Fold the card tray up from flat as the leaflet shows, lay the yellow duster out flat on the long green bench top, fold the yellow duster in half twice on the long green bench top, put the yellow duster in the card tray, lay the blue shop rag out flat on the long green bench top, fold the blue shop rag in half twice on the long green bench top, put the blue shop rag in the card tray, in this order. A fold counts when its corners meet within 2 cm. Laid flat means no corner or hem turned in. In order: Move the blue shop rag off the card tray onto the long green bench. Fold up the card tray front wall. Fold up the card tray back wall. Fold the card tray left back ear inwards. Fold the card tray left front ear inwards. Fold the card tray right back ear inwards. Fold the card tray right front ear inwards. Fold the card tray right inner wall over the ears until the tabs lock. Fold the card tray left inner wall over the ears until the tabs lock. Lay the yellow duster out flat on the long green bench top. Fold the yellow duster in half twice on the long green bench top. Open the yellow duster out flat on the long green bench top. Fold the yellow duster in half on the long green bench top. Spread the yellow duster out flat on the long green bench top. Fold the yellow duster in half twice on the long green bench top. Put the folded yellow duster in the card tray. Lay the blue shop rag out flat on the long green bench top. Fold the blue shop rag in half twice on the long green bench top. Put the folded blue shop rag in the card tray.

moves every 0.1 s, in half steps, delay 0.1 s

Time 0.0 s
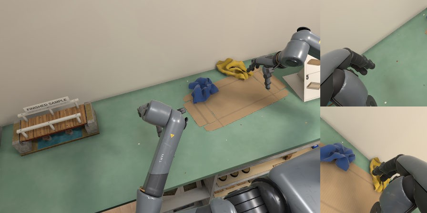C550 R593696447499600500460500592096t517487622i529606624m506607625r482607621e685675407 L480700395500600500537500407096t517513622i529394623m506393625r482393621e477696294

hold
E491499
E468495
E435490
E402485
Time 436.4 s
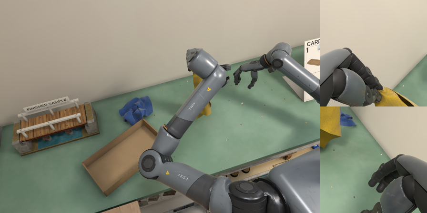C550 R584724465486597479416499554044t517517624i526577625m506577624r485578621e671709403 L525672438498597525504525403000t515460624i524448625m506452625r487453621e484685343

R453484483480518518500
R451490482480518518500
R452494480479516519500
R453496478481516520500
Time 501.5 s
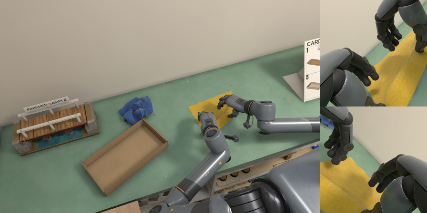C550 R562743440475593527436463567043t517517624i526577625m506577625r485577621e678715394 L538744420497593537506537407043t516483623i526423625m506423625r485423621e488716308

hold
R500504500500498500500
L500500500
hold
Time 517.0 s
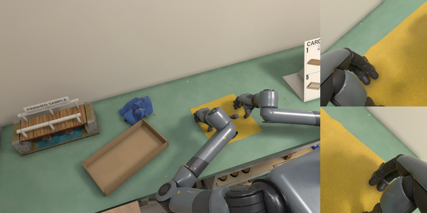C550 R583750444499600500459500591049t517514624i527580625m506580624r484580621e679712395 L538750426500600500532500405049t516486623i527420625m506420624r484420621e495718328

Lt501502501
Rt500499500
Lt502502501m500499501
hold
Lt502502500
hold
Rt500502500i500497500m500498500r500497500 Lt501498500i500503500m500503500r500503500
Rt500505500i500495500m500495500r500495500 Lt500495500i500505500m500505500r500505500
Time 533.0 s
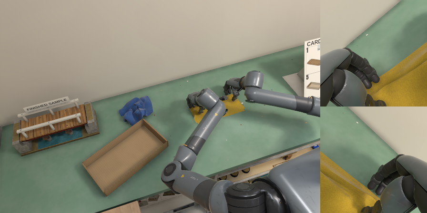C550 R574748469499600500458500591032t517522624i526571625m506571625r485571621e664709405 L530748449500600499531499405032t517478624i526429624m506429625r485429621e500712344

hold
Rt500505500i500496500m500497500r500496500 Lt500496500i500502500m500503500r500503500
Rt500507500i499494500m500495500r501494500 Lt500494500i500504500m500506500r501506500
Rm500495500
Rt500506500i499494500m500495500r501494500 Lt500495500i500504500m500506500r501506500
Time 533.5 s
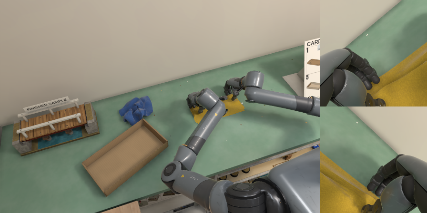C550 R574748469499600500458500591023t517527624i525567625m506568625r486567621e665709405 L530747449500600499531499405025t517474624i525431624m506433625r486433621e500712344

Rt500506500i499494500m500495500r501494500 Lt500496500i500504500m500506500r501506500
Rt500505500i499494500m500495500r501494500 Lt500496500i500504500m500506500r501506500
Rt500506500i499493500m500495500r501494500 Lt500496500i500504500m500506500r501506500
Rt500506500i499493500m500495500r501494500 Lt500496500i500504500m500506500r501506500
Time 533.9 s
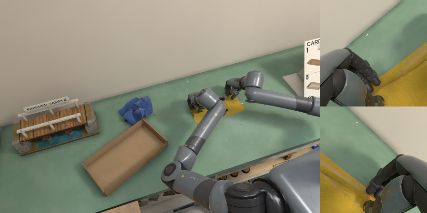C550 R574748469499600500458500591011t517533624i525560625m506562625r486560621e665709405 L530747449500600499531499405014t517469624i525436624m506440625r486440621e500712344

Rt500506500i499493500m500495500r501494499 Lt500495500i500504500m500506500r501506500
Rt500506499i499493499m500494499r501494499 Lt500495500i500504500m500506499r501506499
Rt500506500i499493499m500494500r501494500 Lt500495500i500505500m500506499r501506499
Rt500506500m500495500 Lt500495500i500505500m500506500r501506500
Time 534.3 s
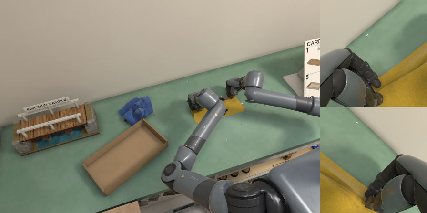C550 R574748469499600500458500591000t517539624i524553625m506555624r487552621e665709405 L530747449500600499531499405003t517463624i525441625m506447625r487447621e500712344

Rt500507499m500495500r500496500 Lt500495500i500505500m500505500
Rm500494500 Lt500495500i500505500
Rt501508498i500496499m500499499 Lt500494500i500505500
Rt502514495i499493497m500498498 Lt500494499i499505499
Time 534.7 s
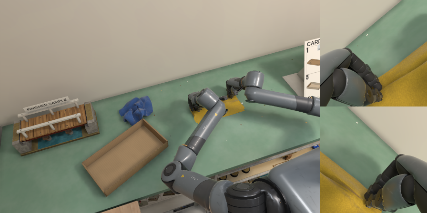C550 R574748469499600500458500591000t516542625i524549624m506550625r487548621e665709405 L530747449500600499531499405000t517460624i524446625m506451625r487452621e500712344

Rt503520493i499490496m500497497 Li500505499
Rt503520493 Lt501490497i500505498m500504498
Lt502484494i499508497m500506497
Rt503517494 Lt502480493i499510496m500507497
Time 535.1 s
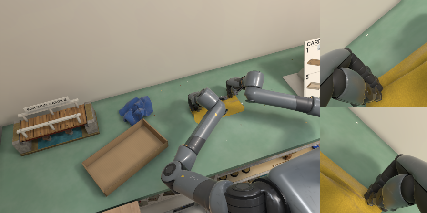C550 R574748469499600500458500591000t515545624i524549624m506551624r487548621e665709405 L530747449500600499531499405000t517459625i524448625m506451625r487452621e500712344

Lt502481493
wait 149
R501496498 L500496500
R502490496 L500490500
R502486496 L500486500
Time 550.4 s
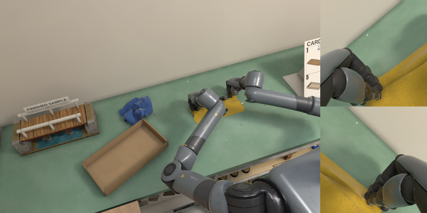C550 R574747468499600500458500591000t515546624i524549624m506551624r487548621e665709405 L530747449500600499531499405000t516457624i524448625m506451626r487452621e500712344

R502486496 L500486500
R502488496m500495498 L500488500
R501488498 L500488500t501501500i500501500m500498499r500496500
hold
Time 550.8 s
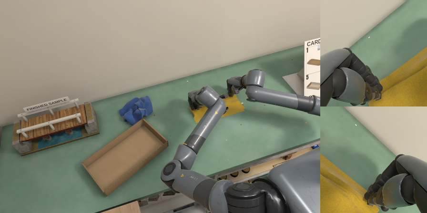C550 R575745468499600500458500591000t515546624i524549624m506551625r487548621e665708405 L530744449500600500531500405000t516457624i524448625m506451626r487452621e500712345

Rt502497500i500502500m500500499r500504500
Rm500500499 Lt500499499i500502499
Ri500502500m500501500
Rm500500501 Lt500498499
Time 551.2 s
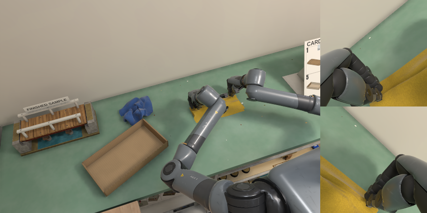C550 R575744468499600500458500591000t516541624i524549624m506551624r487551621e665708405 L530743449500600500531500405000t517459624i524448625m506449625r487449621e500711345

Lt501492497i500504498m500501499
Lt501490497i500506498m500502499
Lt501489497
R501498498500502500500t501500500i501508502m500502500r500502500 L501500498t501492497i500505498m500501499r500498500
R500498494t501491500i501513502m500509500r499510501 L502502496502500501500t501504499i501494500m500492500r499491500
R502500490500502500500t501479500i502522502m500520501r498521501 L500504496t501518501i502484501m500485501r498483501
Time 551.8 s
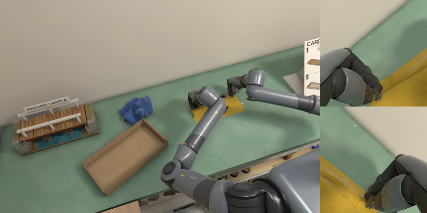C550 R575744468499600500459500591000t516540624i524550625m506552625r487553621e665708405 L530744449500600500531500405000t516457624i524448625m506449625r487448621e500711345

R502500486500504500500t501477499i502524500m500523500r498523500 L500506494t501523501i502481501m500482501r498480500
R502502486500506500500t500482499i502520498 L502506494i502483500m500486500r499487499
R503506488m500510499r499509499 L502508496m500489499r499492499
R501512492500502500500 L500510500t500504499
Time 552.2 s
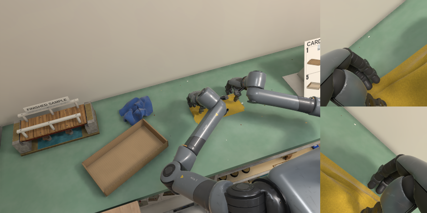C550 R575744465499600500462500592041t517518624i526575625m506575625r485576621e666709404 L530745448500600500531500405033t517479624i526428625m506430625r485428621e500712344

R502514494 L500510500
R501512498 L500506500m500499500
R500508500 L500504500
R500506500 L500504500
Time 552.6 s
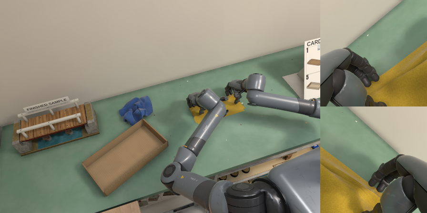C550 R575747464499600500462500593046t516515623i526578625m506578625r485579621e666710403 L530747448500600500531500405039t517481623i526426625m506425624r485426621e500713343

hold
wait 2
R499502497 L500502500
R499510497 L500510500
R500516500 L500516500
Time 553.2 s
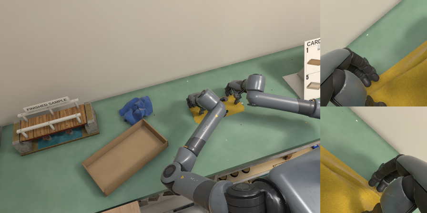C550 R575748464499600500462500593046t516515623i526578625m506578625r485579621e666710403 L530747448500600500531500405039t517481623i526426625m506425624r485426621e500713343

R500516500 L500514500
R500512500 L500510500
R500508500 L499510497
L498508499
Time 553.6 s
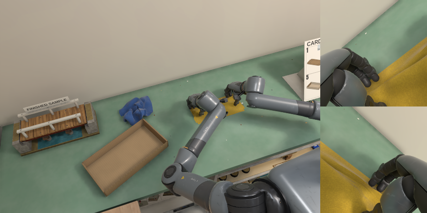C550 R575750464499600500462500593046t516515623i526578625m506578624r485579621e666711402 L530750448500600501531501405039t517481623i526426625m506425624r485426621e501714343

Rt501500500
Li500500499
L500508500
Lt499501501
hold
Li500500501
Ri500500499m500499500
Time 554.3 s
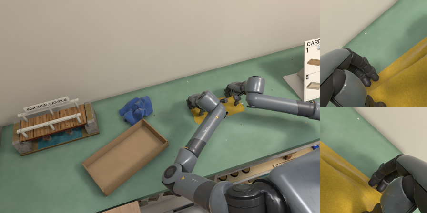C550 R575750464499600500462499593046t516515623i526578625m506578624r485579621e666711402 L530749448500600500531500405038t516480624i526425624m506425624r485426621e501714343

L498506499t500502500
R502506501 Lt500503500
hold
Rt501501501i500500501m500500501
R500506500 Lt501502500
Rt501501501 Lt501502500i500500499
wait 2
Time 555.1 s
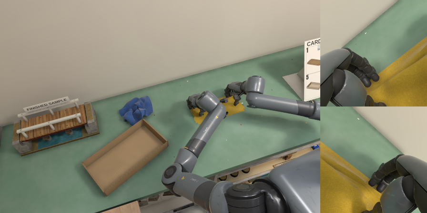C550 R575750464499600500462500592046t517516624i526578625m506578625r485579621e666711402 L530749448500600500531500405039t517481623i526426625m506425624r485426621e501714343

hold
Rt502500500m500501500 Li500500501
L497508501498500499500
R500508500498502499500t502500499
Rt501500499 Lm500500501
hold
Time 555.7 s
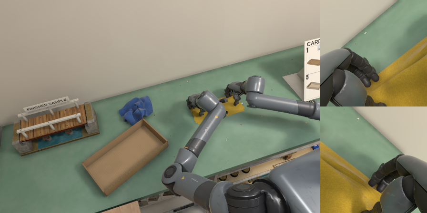C550 R575750464499600500462500593046t517516624i526578625m506578625r485579621e666711403 L530750448500600500531500405040t517482623i526426625m506426624r485426621e501714343

hold
Rt500498500i500502500m500503500r500502500 Lt500503501i500497500m500497501r500498500
R503508497t499491500i501509500m500509500r499507500 L502508494t500509500i501490499m500490500r499492500
R505508493t499484499i502517499m500517499r499513500 L504510491t500517500i502483499m500482500r499487500
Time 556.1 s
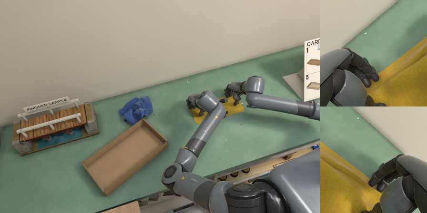C550 R575750464499600500463500593047t518515623i526578625m506579624r484580621e666711402 L530749448500600500531500405041t517482624i526425625m506426625r485425621e501714343

R506508492t499478499i502521498m500522499r499514500 L504510486t500524499i502481500m500475499r498483500
R506508492t500481499i502518498m500520499 L504508486t500529496i502483500m500471497r499484500
R504508491t500486498i500504500m500515499 L504508486t501525495m500474497r499488500
R504508491t500493499i500496501 L505508489t501517495m500481497r499493500
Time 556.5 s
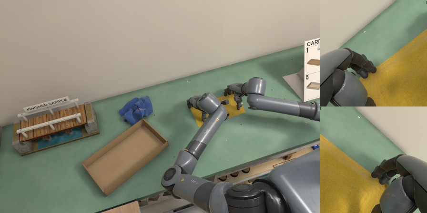C550 R576750462499600500463500593091t517493623i529601623m506600623r483594621e667712402 L531750445500600500531500405093t517509622i528403625m506398623r483405621e500715341

Rt500506501i499493501m500498501r500497500 L503506493t500498501m500491498
Rt500516503i499492502m500491502r500496500 L502506496t499490503m500508502
Rt500522503i499489502m500488502 L500506500t499488504i500502501m500513503r500499500
R503508499t500519501 Lm500513503
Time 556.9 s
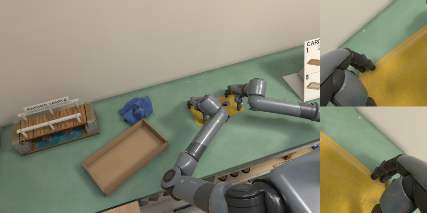C550 R577750461499600500463499593082t517499624i528594625m506600624r483592621e668712401 L532750444500600500531500405096t517512622i529398624m506390622r483401621e500716340

Ri500493500r500499500 Lt500495502i499510501m500502502r500503500
Rt501506500i500497500m500496501r500497500 Lt500489503i499514501m500502502r501507500
Ri500497499m500495500r500495500 Lt500488503i499513500m500502501
Rt500500499r501494500 Lt500491502i500506500
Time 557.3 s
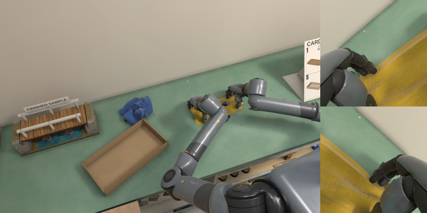C550 R577750460499600500463500593062t517511624i527586626m506593625r484589621e668712401 L532750444500600501531501405086t516505624i528409625m506396625r483405621e500715340

Rt500499499i500500499 Lt501496501m500501500
Ri500500499m500496500r500495500 Lt501499500r500501500
Ri500499500r500496500 Lt501500500m500501500r500502500
R500508500m500496500r500496500 L500508500t501501500i500499500
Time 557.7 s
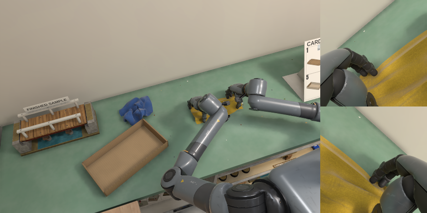C550 R577750460499600500463500593061t517510623i527585624m506589624r484583621e668712401 L532750444500600500531500405081t516502625i527412625m506397625r483407621e500715340

R500498500t500501500i500498500 L500500500
R500486500r500498500 L500486500t500501499
R503470499m500498500 L499468497t500501499
R506458496502498501500r500498500 L499456493t500504499i501491500m500502500r499491500
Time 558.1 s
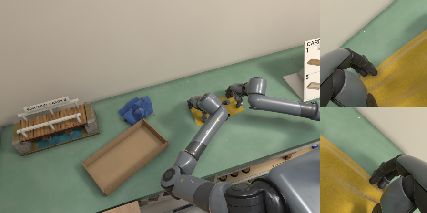C550 R577748461499600499463501593057t517511623i527583624m506586624r484580621e668712401 L532748444500600499531499405082t517503625i527412625m506398625r483409621e500715340

R509454493t500493500i501506500m500504500r499510500 L499454487502500501500
R498514499498502499500t500488500i501511500m500510500r499514500 L502512501500500500500i501492500m500502500
R492534503498502499500r499514500 Li500496499
Ri501506500r499508500
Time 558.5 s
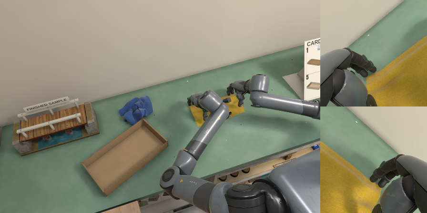C550 R577746460500600499463501593072t517503624i528591625m506592624r484590621e669711402 L532745443500600499531499405090t517507624i528402625m506399625r483400621e499714341

hold
Ri500501500 Li500499500
R501494498t500505500i499494500m500495500r500496500 L501496498t500496500i499505500m500505500r500504500
R502488501t500511500i499488500m500489500r501490500 L500488500t500490500i499511500m500510500r501509500
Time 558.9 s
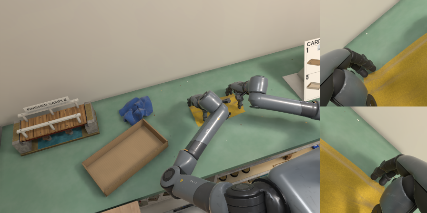C550 R577746460499600499463500593079t517499623i528594625m506595624r483595621e668711402 L532745443500600500531500405090t517507624i528401625m506400625r483400621e499715341

R502478501t500513500i499487500m500487500r501489500 L498478499t500489500i499512500m500512500r501511500
R506468496t500512500i499488500m500488500r501489500 L498468495502500501500t500490499i499512500m500512500r501511500
R509462493502498501500t500511500i499495500m500489500r501489500 L496462488t500490500i499513500m500512500r501511500
R515462491504498502500t500503500i500495500m500496500r500495500 L495462481504500502500t500489500i499512500m500512500r501511500
